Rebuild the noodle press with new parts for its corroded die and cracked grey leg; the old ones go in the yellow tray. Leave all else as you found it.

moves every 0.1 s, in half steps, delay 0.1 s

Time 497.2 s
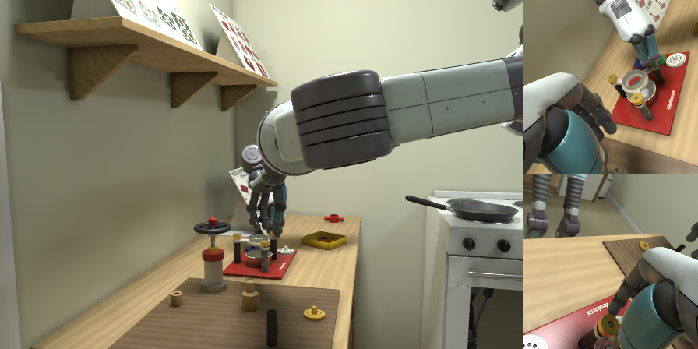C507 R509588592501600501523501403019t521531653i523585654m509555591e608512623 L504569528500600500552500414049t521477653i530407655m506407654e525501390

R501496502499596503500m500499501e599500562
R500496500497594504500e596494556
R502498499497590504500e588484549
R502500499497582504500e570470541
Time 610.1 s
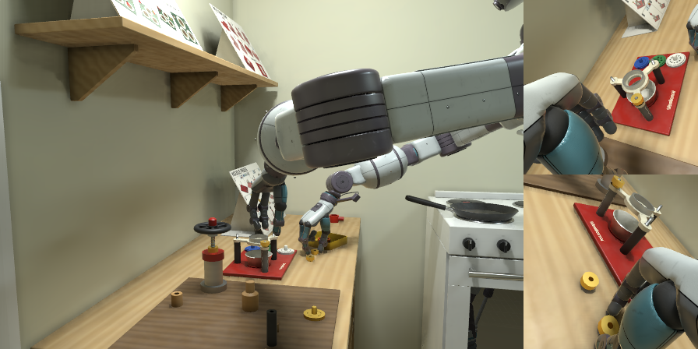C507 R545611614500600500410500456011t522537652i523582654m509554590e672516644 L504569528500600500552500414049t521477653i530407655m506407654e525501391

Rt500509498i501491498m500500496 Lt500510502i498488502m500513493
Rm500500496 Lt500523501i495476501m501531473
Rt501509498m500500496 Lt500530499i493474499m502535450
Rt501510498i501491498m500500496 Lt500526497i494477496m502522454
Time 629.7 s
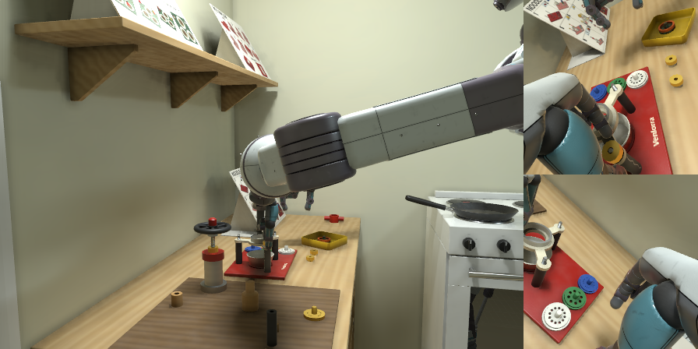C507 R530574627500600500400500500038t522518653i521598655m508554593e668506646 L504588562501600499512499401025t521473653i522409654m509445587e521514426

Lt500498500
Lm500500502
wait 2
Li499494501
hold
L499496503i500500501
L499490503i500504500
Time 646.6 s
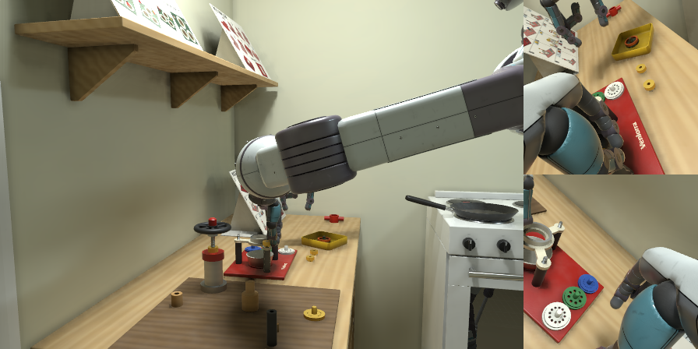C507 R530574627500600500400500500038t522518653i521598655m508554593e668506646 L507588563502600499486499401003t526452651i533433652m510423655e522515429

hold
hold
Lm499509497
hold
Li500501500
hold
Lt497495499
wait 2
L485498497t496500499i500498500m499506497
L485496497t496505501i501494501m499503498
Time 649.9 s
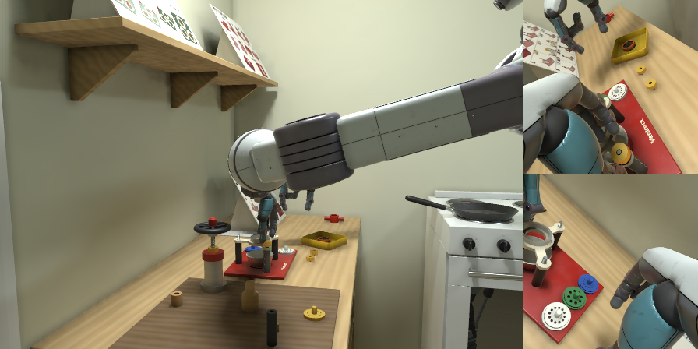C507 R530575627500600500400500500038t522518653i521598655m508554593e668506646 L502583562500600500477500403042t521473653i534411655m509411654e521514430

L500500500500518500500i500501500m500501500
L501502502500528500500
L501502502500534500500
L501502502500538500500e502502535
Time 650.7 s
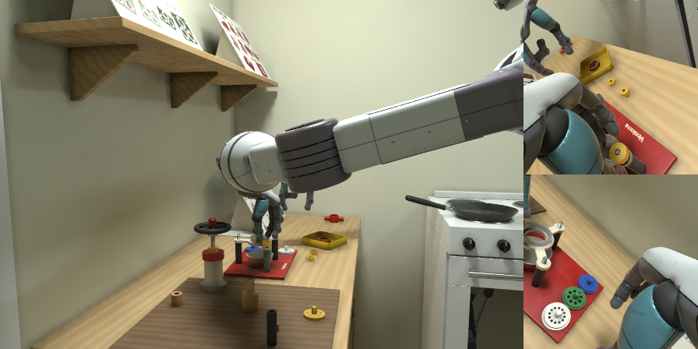C507 R530575627500600500400500500038t522518653i521598655m508554593e668506646 L503584562500600500441500420041t521473653i534412655m509412654e522516440

L502502499498538501500m500500501
L503502501497538499500m500501500
L504502503497538499500t500499500e506490551
L501504502498536501500e505488549
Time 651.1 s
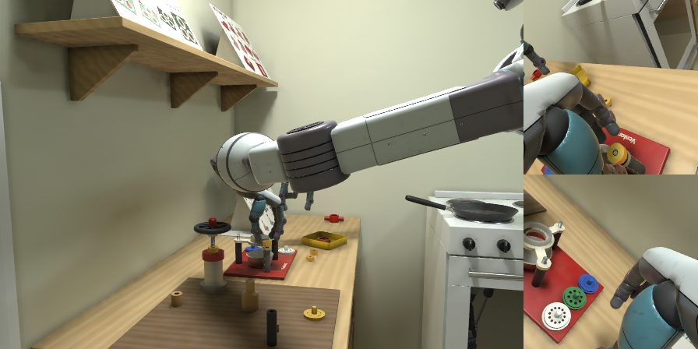C507 R530575627500600500400500500038t522518653i521598655m508554593e668506646 L503584562500600500420500439039t521472653i534413655m509412655e524517449

L500506500498536501500t500499500i500501500m500501500e507490548
L500508500498532501500
L500512500498528501500
L501510502498520501500
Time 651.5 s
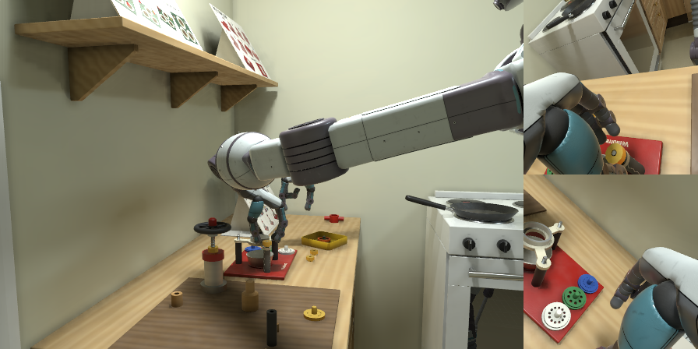C507 R530575627500600500400500500038t522518653i521598655m508554593e668506646 L503586562500600500407500464038t521471653i534413655m509413655e525515460

L501506502497514499500
hold
hold
hold
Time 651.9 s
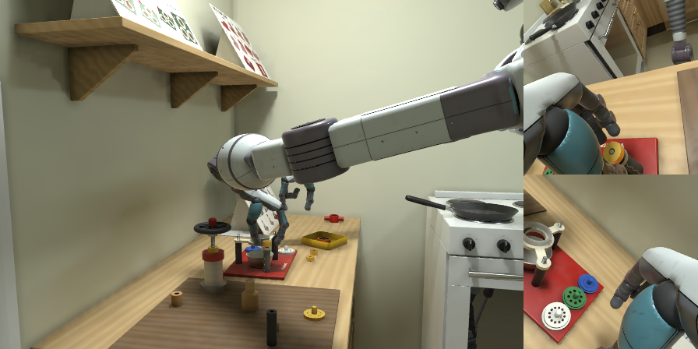C507 R530575627500600500400500500038t522518653i521598655m508554593e668506646 L503587562500600499404500473037t521471653i534413655m509413655e526515464

L500502500501500502500t500499500i500501500m500501500
Lt501495499i500503499m500503499
Lt500497500i500503500m500503500
L499500498t500496500i500505500m500505500
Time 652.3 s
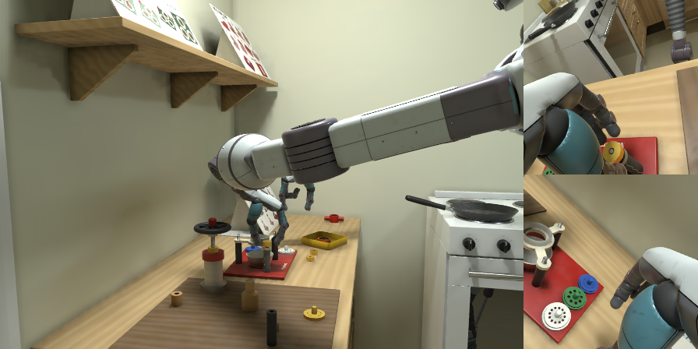C507 R530575627500600500400500500038t522518653i521598655m508554593e668506646 L503587562499600499404499473032t522468653i534416654m509416654e526515463

Lt500497500
Lt500496500i500505500m500505500
Lt500496500i500505500m500505500
Li500505500m500505500
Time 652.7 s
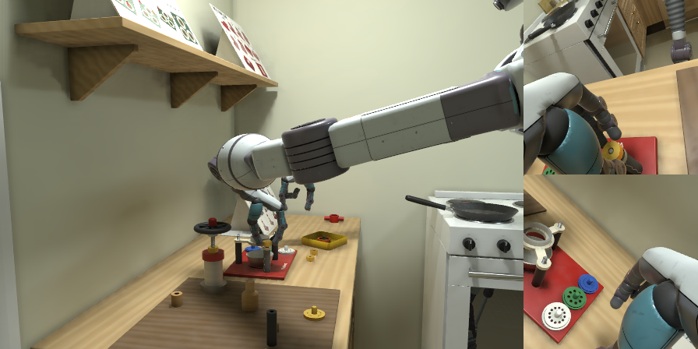C507 R530575627500600500400500500038t522518653i521598655m508554593e668506646 L503587562499600499404499473022t522464653i534422655m509421654e526515463

Lt500501500i500505500m500505500
Lt500497499i500501499m500501499
Lt501491498i499503499m500503498
Lt501485496i499505498m500505497
hold
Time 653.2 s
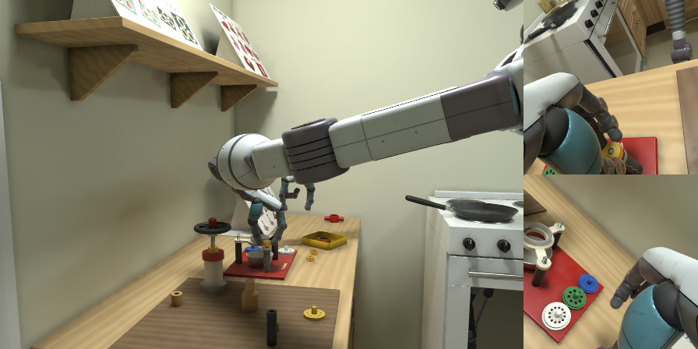C507 R530575627500600500400500500038t522518653i521598655m508554593e668506646 L503587562499600499404499473020t522463653i534423655m509423654e526515463

L500500500500496500500i499507498m499507498
L500500500500478500500
L500500500500456500500
L500500500500434500500e484510416
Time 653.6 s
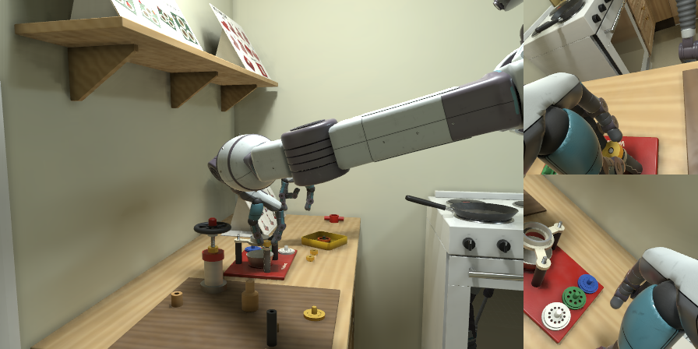C507 R530575627500600500400500500038t522518653i521598655m508554593e668506646 L503587562499600499409499458018t522462653i534424654m508424654e525517458

L500500500503420501500e484506398
L500500500503414501500e487502395
L500500500503412501500e490496402
L500502500504418500500e491490417
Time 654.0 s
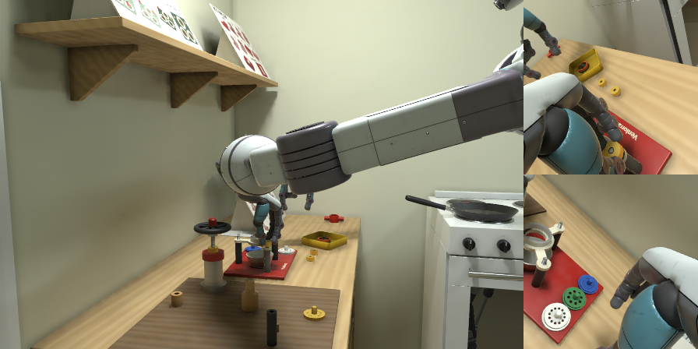C507 R530575627500600500400500500038t522518653i521598655m508554593e668506646 L503587562499600498450498413018t522462653i534424654m508424654e522517438

L498500501504428500500e493482434
L497502499503432501500
L500502500503434501500e501504459
L500500500503436501500e510532466
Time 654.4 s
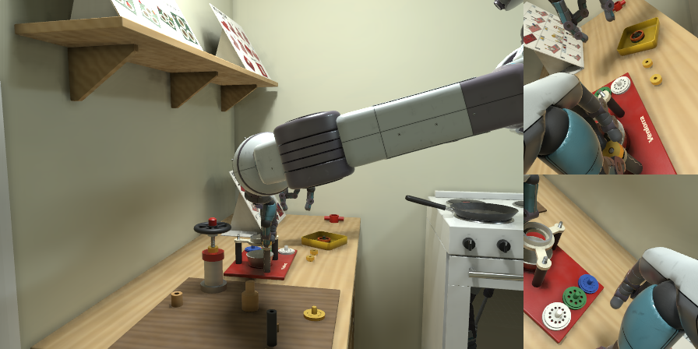C507 R530574627500600500400500500038t522518653i521598655m508554593e668506646 L503587562500600499500499400017t522462653i534424654m508425654e521514427

L500502500501434502500e511536478
L500502500501432502500e510526493
L500500500501430502500e508526503
L498502501501426502500e511532517
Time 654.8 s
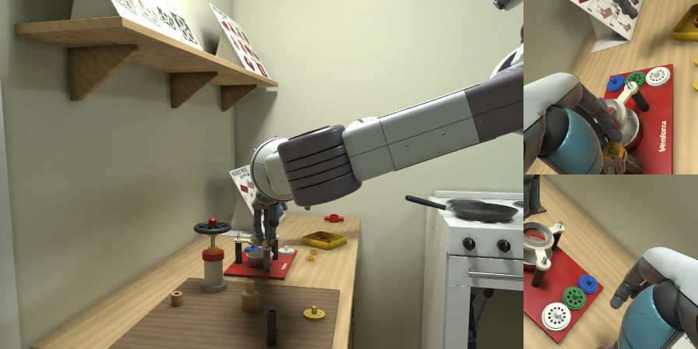C507 R530574627500600500400500500038t522518653i521598655m508554593e668506646 L503587562500600500547499412017t522462653i534424654m508425654e523520425

L498500501499418503500e512536532
L498500501499414503500e512536550
L498502501499412503500e513534565
L498500501498412501500e517532577
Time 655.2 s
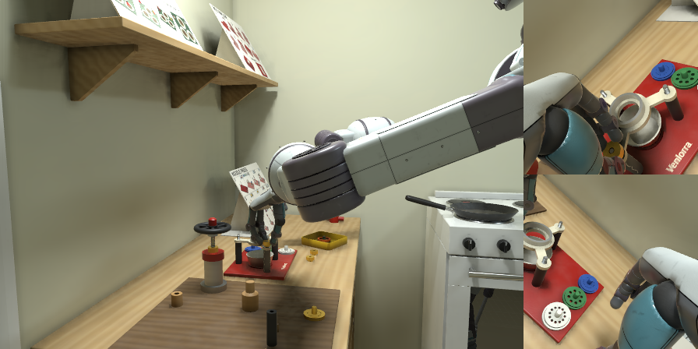C507 R530575627501600500400501500038t522518653i521598655m508554593e668506646 L503587562501600501589500455017t522462653i534424654m508425654e526528433

L498500501496412502500e520528587
L500502500496410502500e524528595
L500502500496410502500e528528598
L500502500496412500500e529518600
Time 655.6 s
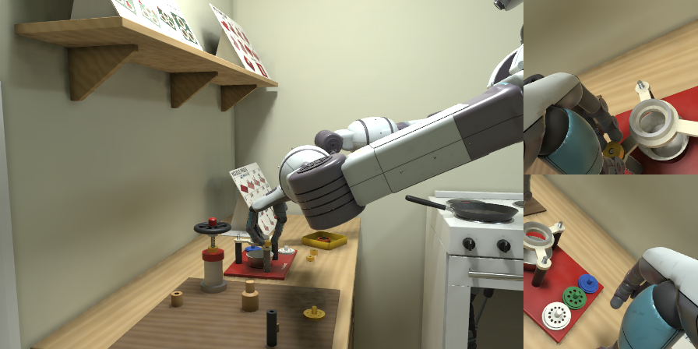C507 R530575627500600500400500500038t522518653i521598655m508554593e668506646 L503587562500600502598499519017t522463653i534425654m508425654e531535451

L500502500496416500500e526506595
L500502500496432500500e513480574
L500502500496454500500e495454552
L499502498496478500500e490458528
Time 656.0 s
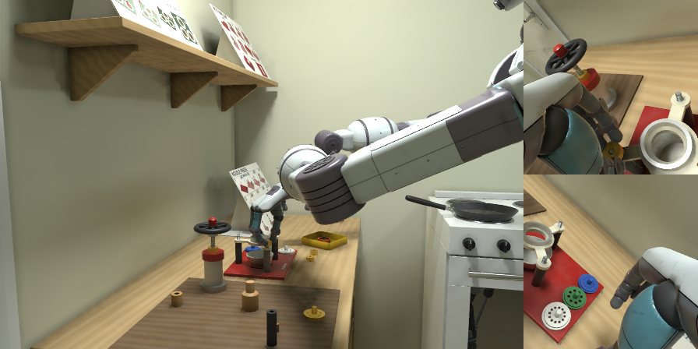C507 R530574627500600500400500500038t522518653i521598655m508554593e668506646 L503587562500600501578500563017t521462653i534425654m508425654e533532465

Le495480512
L499502498497498499500
hold
hold
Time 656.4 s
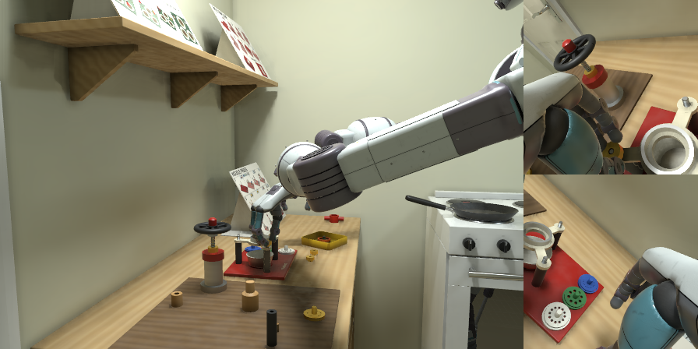C507 R530575627500600500400500500038t522518653i521598655m508554593e668506646 L503587562499600500575501566017t521462653i534425654m508425654e533529466

Le496490500
L499500498t500490498i499504499m500503499
Lt500497500i500501500m500501500
Lt500501500i500499500m500499500
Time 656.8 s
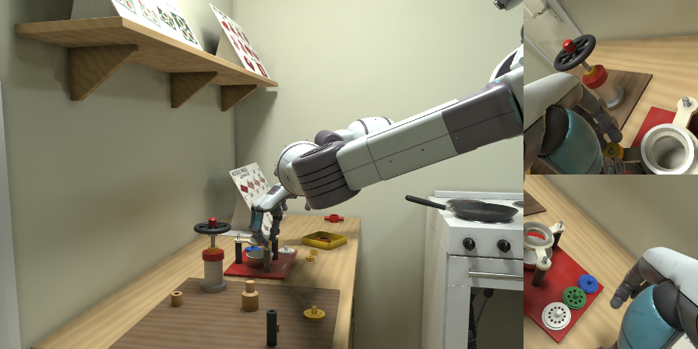C507 R530575627500600500400500500038t522518653i521598655m508554593e668506646 L503587562499600500575501566018t521463653i534424654m508425654e532528467

hold
Li500499500m500499500
Lt500500499i500499500m500499500
Lt500502500i500496500m500497500
Lt500506500i500492500m500491500
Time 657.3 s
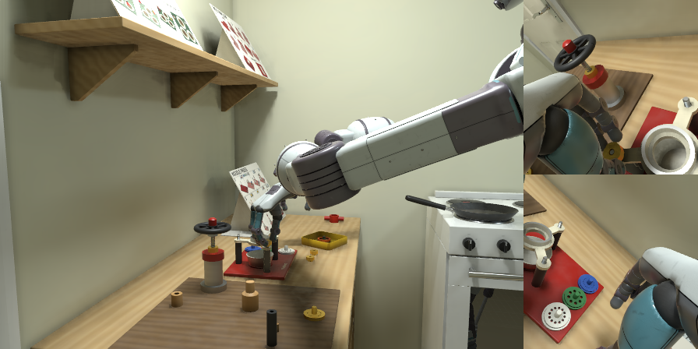C507 R530575627500600500400500500038t522518653i521598655m508554593e668506646 L503587562499600500575501566021t521465653i534423654m508424654e532528467

Lt500507500
Lt500504500i500495500m501494500
Lt500500501
hold
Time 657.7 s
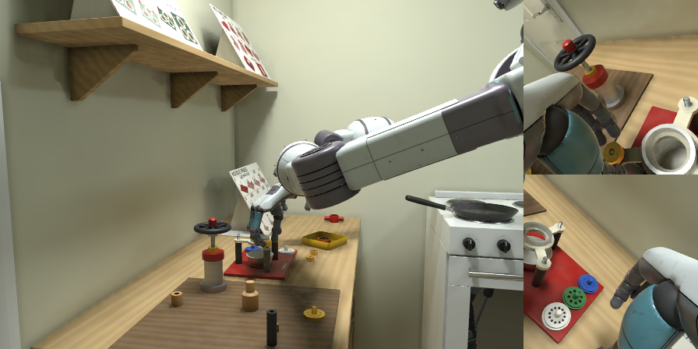C507 R530575627500600500400500500038t522518653i521598655m508554593e668506646 L503587562499600500575501566036t521472653i534415654m508415654e532528467

L501500502500504500500t500498500e492488497
L500500500500524500500e477460481
L497500499500548500500e467450458
L497498499499572498500e466454434
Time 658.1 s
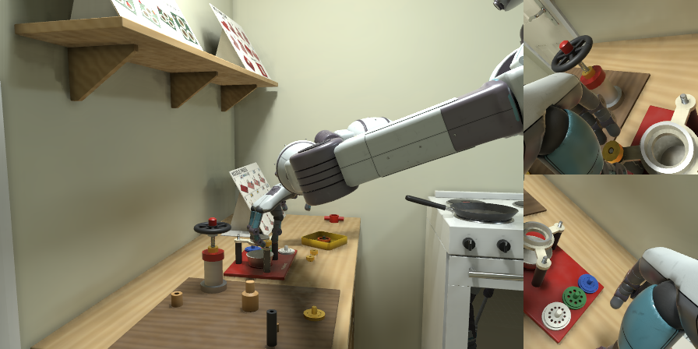C507 R530575627500600500400500500038t522518653i521598655m508554593e668506646 L503587562499600499583501556035t521469653i534415654m509414654e528521463

L501502497501590497500e468466415
L501500497501596497500e473480399
L499498498502598499500e478482399
L499500498502598499500e481476402
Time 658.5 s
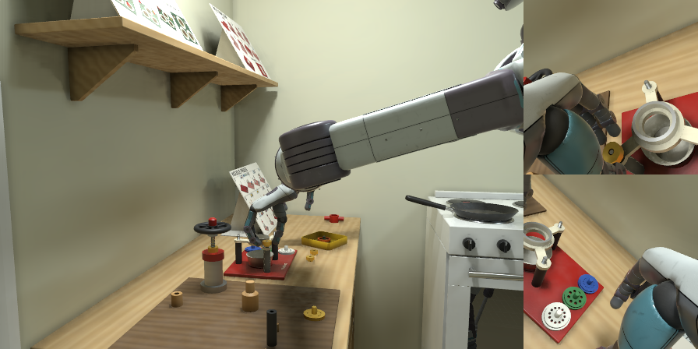C507 R530574627500600500400500500038t522518653i521598655m508554593e668506646 L503587562499600498600500496035t521469653i534414654m509414654e523516445

L499496498503598496500e484468407
L502498499503596496500e489468420
L502498499503594496500e490466436
L499498498503584496500e492466454
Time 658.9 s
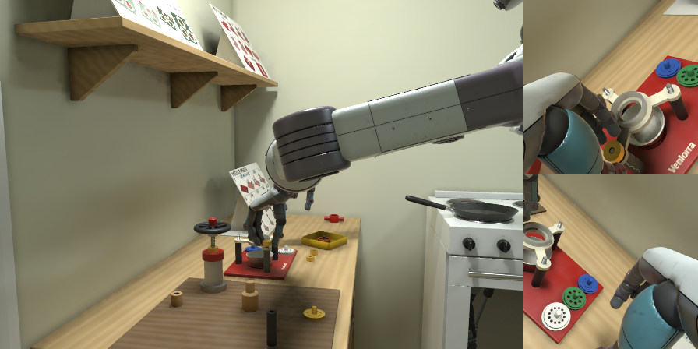C507 R530575627500600500400500500038t522518653i521598655m508554593e668506646 L504587562499600497573499432035t521469653i534414654m509414654e520509430

L496496500504572495500e494466474
L498498501503566496500e496470488
L498498501504562498500e497478499
L499498503504558498500
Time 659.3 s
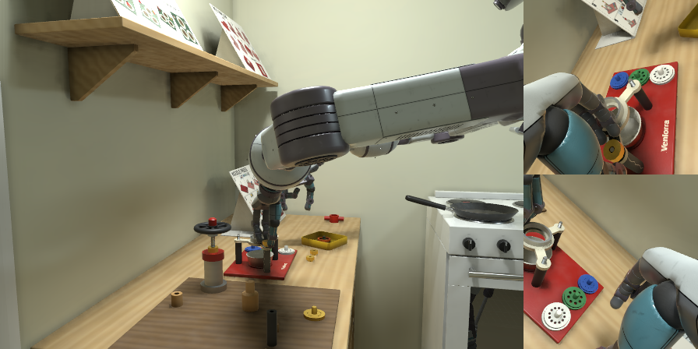C507 R530575627500600500400500500038t522518653i521598655m508554593e668506646 L503587562499600498528498404035t521469653i534414654m509414654e519502427

L496498502501556497500
L499500503501556497500
L499498503501560497500e510560520
L500500500499562498500e519588528
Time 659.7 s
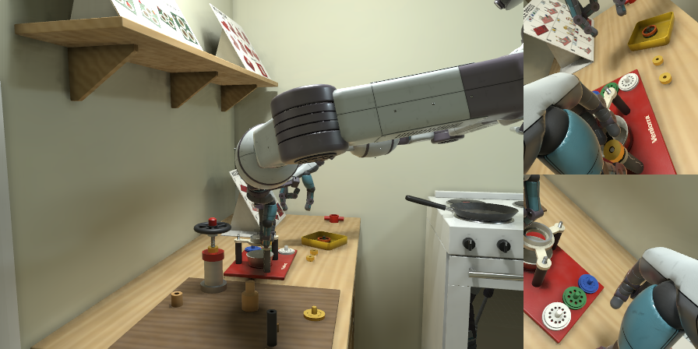C507 R530575627500600500400500500038t522518653i521598655m508554593e668506646 L503587562499600499487499401035t521469653i534414654m509414654e520508430

R500500500 L500502500499568498500e526598547
L498498501499578498500e526570572
L501502502499588498500e519528598
L502502504497594499500e514494616
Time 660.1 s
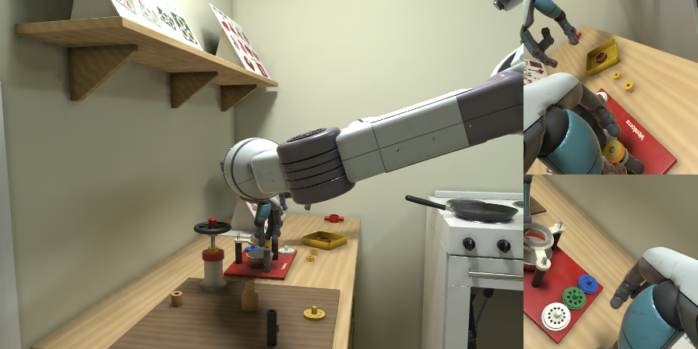C507 R530574627500600500400500500038t522518653i521598655m508554593e668506646 L503587562499600500445500416035t521469653i534414654m509414654e524521438

L502498504497590499500e515478618
L501500502497570499500e514480594
L500500500496546500500
L501500497496522502500
